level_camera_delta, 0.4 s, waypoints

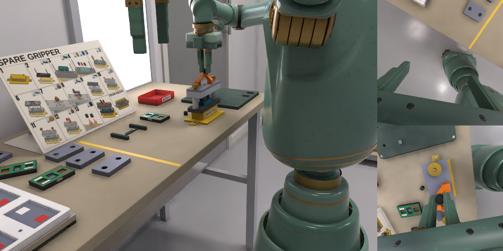R 46 243 1176, 2 100 3, 86 0 -51, 14. L -68 77 639, 0 100 0, 25 0 97, 110. Base. Camera 400, -1 35 94, 100 4 0

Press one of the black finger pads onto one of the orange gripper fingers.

R501500500500500500515 L500500500 B500500500
